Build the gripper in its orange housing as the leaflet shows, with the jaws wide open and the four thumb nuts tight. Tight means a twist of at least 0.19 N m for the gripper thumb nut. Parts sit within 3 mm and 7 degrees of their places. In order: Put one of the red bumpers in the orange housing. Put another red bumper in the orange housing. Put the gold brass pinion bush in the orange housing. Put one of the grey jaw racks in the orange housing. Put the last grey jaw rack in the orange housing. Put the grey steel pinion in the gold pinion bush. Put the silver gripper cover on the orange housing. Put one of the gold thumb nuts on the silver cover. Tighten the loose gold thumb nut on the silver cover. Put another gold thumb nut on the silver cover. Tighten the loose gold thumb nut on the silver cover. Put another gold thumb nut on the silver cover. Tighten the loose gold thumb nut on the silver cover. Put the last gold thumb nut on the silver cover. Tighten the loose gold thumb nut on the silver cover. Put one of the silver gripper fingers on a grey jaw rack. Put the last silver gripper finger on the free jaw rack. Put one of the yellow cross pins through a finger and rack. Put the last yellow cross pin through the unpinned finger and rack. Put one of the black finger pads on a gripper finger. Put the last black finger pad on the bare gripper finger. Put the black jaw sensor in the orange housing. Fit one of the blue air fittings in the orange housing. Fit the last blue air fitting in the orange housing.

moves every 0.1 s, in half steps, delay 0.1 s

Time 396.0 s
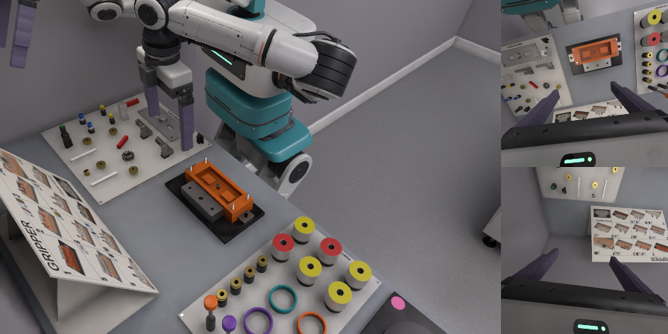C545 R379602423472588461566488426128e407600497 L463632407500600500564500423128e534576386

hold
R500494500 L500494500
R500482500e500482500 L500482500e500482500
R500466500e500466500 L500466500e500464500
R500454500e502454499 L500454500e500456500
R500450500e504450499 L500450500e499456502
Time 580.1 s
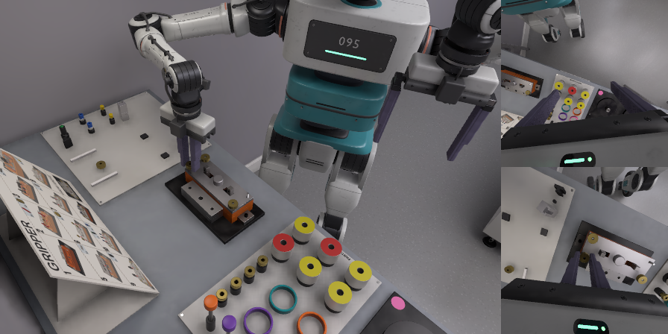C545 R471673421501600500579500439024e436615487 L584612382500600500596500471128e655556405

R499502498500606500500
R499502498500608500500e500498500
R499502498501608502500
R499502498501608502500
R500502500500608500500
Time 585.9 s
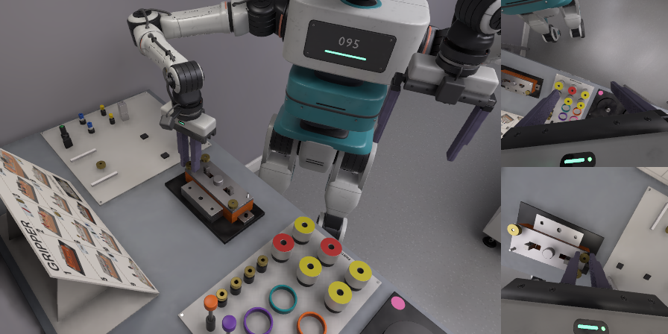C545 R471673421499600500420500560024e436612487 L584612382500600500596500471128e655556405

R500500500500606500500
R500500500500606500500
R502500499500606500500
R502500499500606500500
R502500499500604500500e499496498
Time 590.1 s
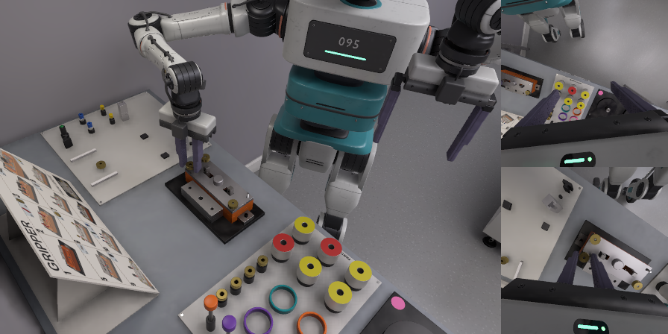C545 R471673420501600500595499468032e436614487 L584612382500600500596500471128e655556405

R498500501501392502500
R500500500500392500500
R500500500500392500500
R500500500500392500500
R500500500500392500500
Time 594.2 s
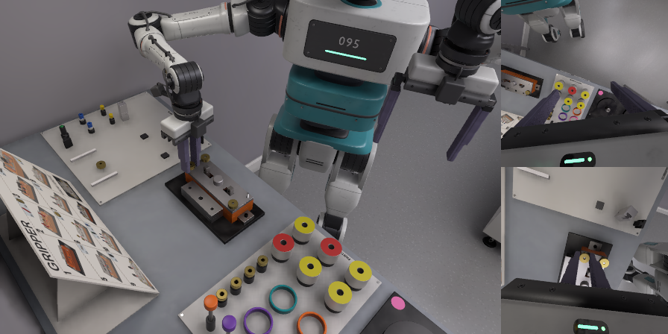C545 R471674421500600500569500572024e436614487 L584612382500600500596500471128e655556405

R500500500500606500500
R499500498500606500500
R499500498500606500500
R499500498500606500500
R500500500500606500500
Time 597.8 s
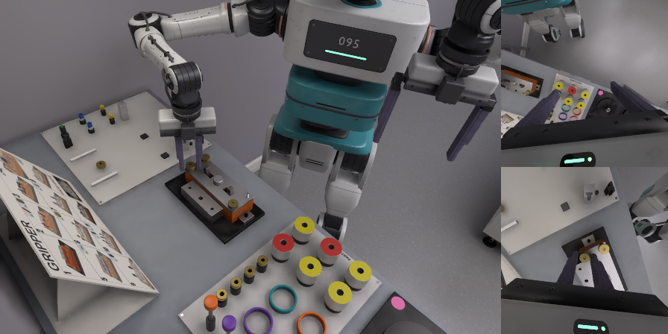C545 R471674421501600500596499528032e436614487 L584612382500600500596500471128e655556405

R500500500501392502500
R500500500500392500500
R500500500500392500500
R500500500500392500500e497490503
R500500500500392500500
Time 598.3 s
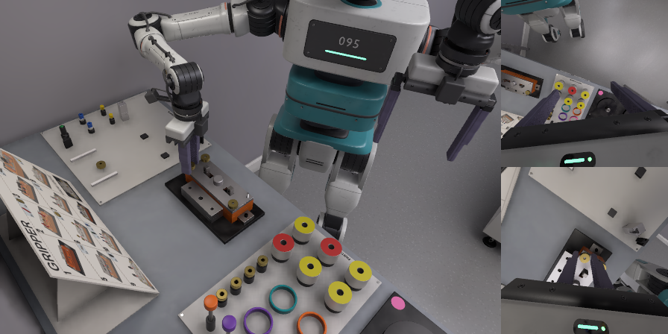C545 R471674421500600501526499597032e436614486 L584612382500600500596500471128e655556405

R500498500500392500500
R500500500500392500500
R500500500499392498500
R500500500499394498500
R498500501500394500500
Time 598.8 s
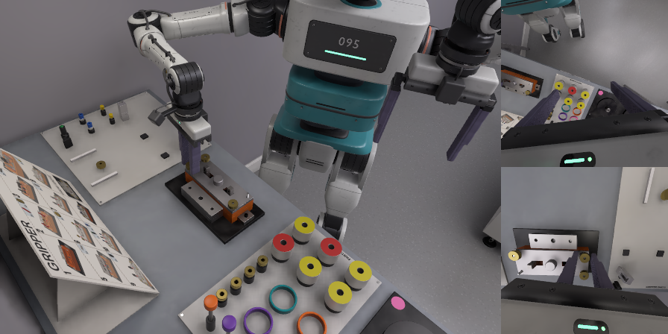C545 R471674421500600500431500573032e436613487 L584612382500600500596500471128e655556405

R500500500498392501500
R500500500498392501500
R500500500500400500500
R500500500500438500500
R499500498500478500500
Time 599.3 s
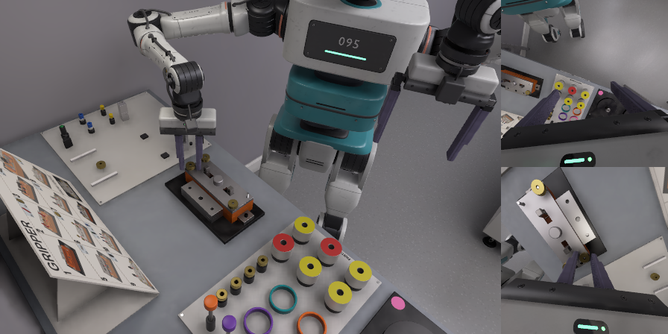C545 R471674421500600500401500487032e436613487 L584612382500600500596500471128e655556405

hold
R500500500500500500468
hold
hold
hold
hold
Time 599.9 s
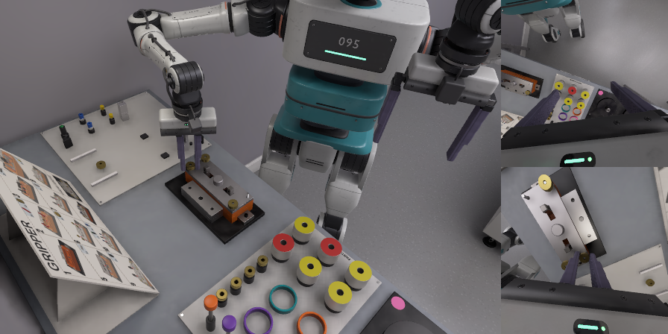C545 R471674421500600500402500483024e436613487 L584612382500600500596500471128e655556405

hold
R500500500500508500500
R500500500500544500500e499494498
R500500500500584500500
R500500500500602500500
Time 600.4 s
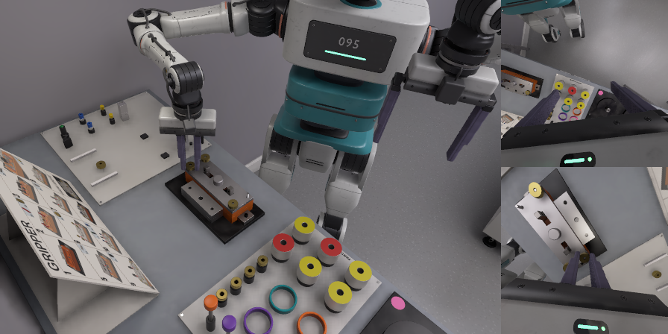C545 R471674421500600500400500506024e436612487 L584612382500600500596500471128e655556405

R500500500500604500500
R500500500500606500500
R500500500500606500500
R500500500500606500500
R500500500500606500500
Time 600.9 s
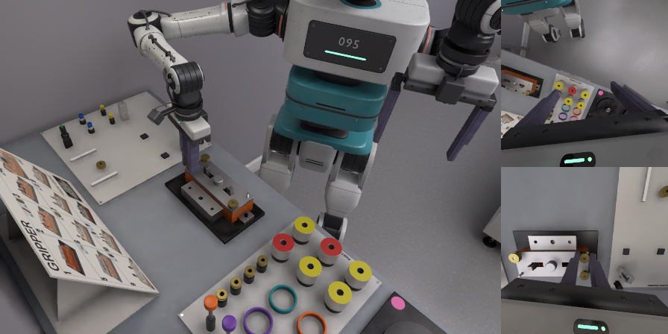C545 R471674421499600500450500587024e436613487 L584612382500600500596500471128e655556405

R500500500500606500500e500498500
R502500499500604500500
R502500499500604500500
R502500499500606500500
R502500499500606500500
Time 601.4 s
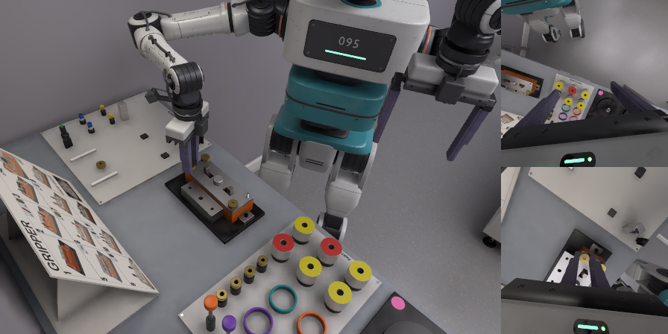C545 R471674421500600501545500589024e436614487 L584612382500600500596500471128e655556405

R501500498500606500500
R501500498500606500500e498496501
R499500498500606500500
R499500498498606501500
R499500498498606501500
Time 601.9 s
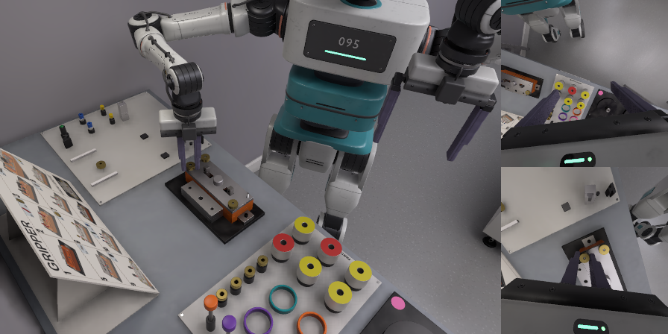C545 R471674421500600501599500510024e436614486 L584612382500600500596500471128e655556405

R499500498500604500500
R499500498500604500500
R499500498498606501500
R499500498498606501500
R499500498500606500500
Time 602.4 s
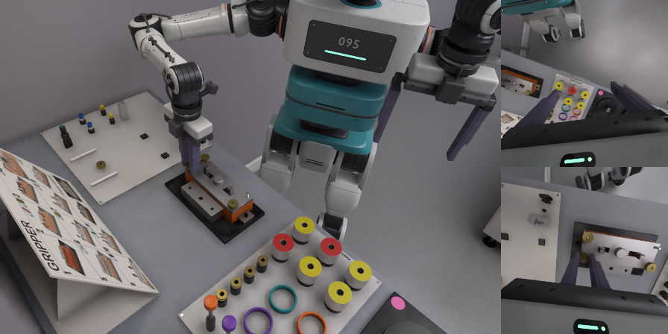C545 R471674421500600500563500422024e436615487 L584612382500600500596500471128e655556405

R499500498500606500500e499498502
R499500498498606501500
R499500498498606501500
R500500500500606500500
R500500500500600500510
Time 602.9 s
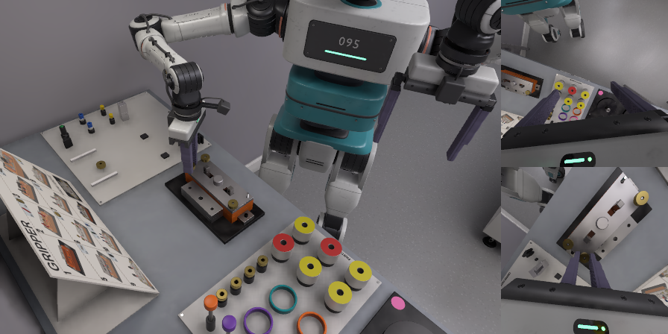C545 R471674421500600500469500405024e437616487 L584612382500600500596500471128e655556405

R500500500500574500508
R500500500500544500500
R500500500500520500500
R500500500500506500500
hold
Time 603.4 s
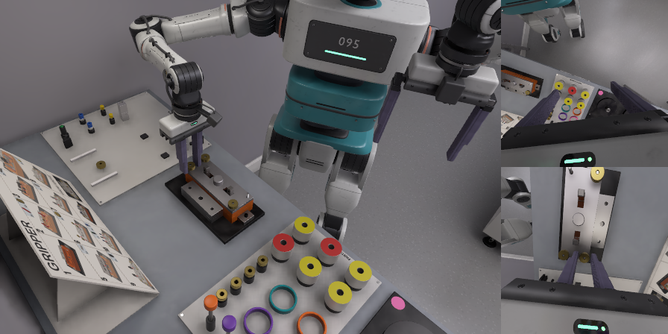C545 R471674421500600500428500431032e437617487 L584612382500600500596500471128e655556405

hold
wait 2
R500500500500456500500
R500500500500410500500
R500500500500394500500e498492501
R500500500500392500500
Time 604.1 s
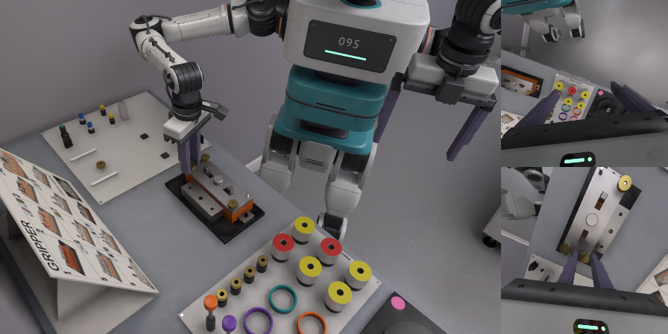C545 R471674421500600500463500407032e437617487 L584612382500600500596500471128e655556405

R500500500500392500500
R500500500500392500500
R500500500500392500500
R500500500500392500500
R500500500500392500500
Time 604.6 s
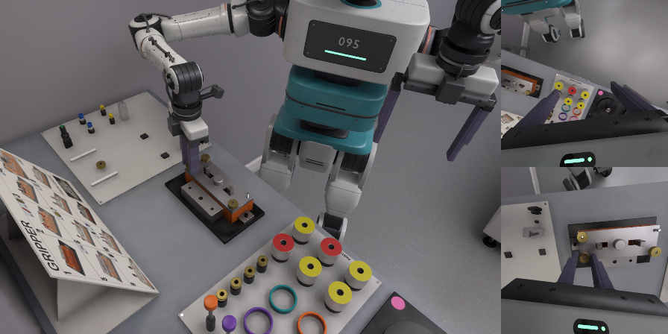C545 R471674421500600500560500420032e436616487 L584612382500600500596500471128e655556405

R500500500500392500500e499492498
R500500500500392500500
R500500500500392500500
R500500500500394500500
R500500500500394500500
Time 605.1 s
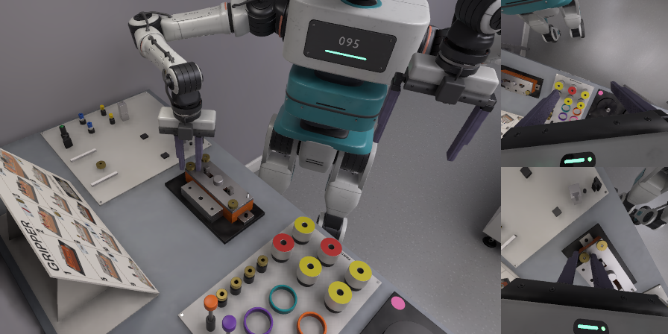C545 R471674421501600500600499509032e436614487 L584612382500600500596500471128e655556405

R500500500501392502500
R500500500501392502500
R500500500500392500500
R500500500500392500500e498492501
R500500500500392500500
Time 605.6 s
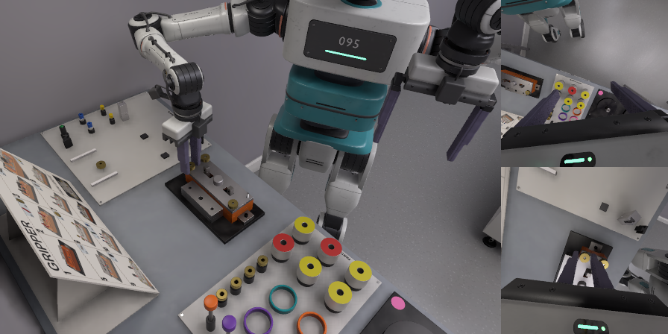C545 R471674421500600501545500589032e436614486 L584612382500600500596500471128e655556405

R500500500500392500500
R500500500500392500500
R500500500500392500500
R498500501500392500500
R498500501500394500500
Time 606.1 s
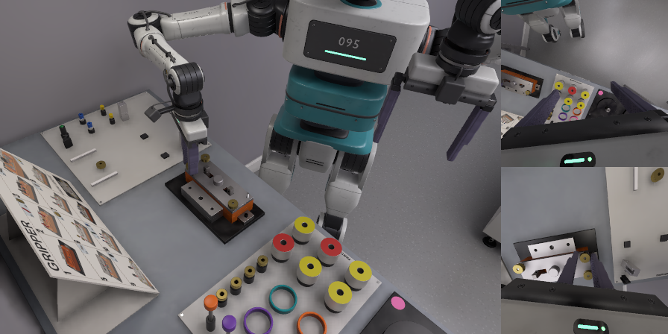C545 R471674421499600500448499585032e436613486 L584612382500600500596500471128e655556405

R500500500499394498500
R500500500499392498500e499490502
R500500500500392500500
R500500500498400501500
R500500500500438500500
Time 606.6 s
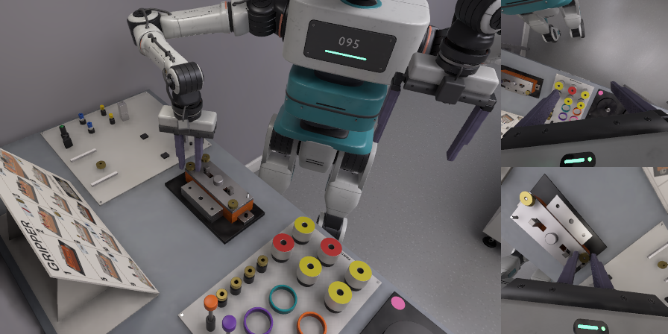C545 R471674421500600500400500501032e436612487 L584612382500600500596500471128e655556405

R500500500500478500500
hold
R500500500500500500492
hold
R500500500500500500492
hold
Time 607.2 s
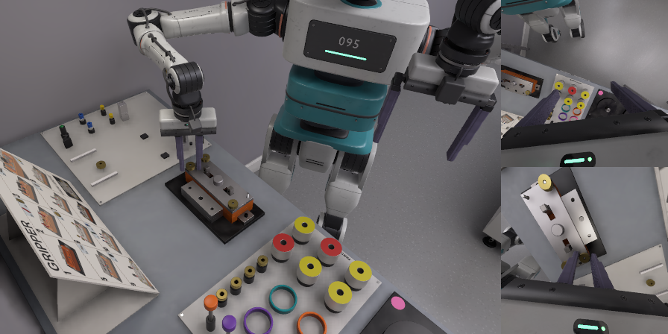C545 R471674421500600500401500483032e436612487 L584612382500600500596500471128e655556405

R500500500500500500492
hold
R500500500500508500492
R500500500500546500500
R500500500500586500500
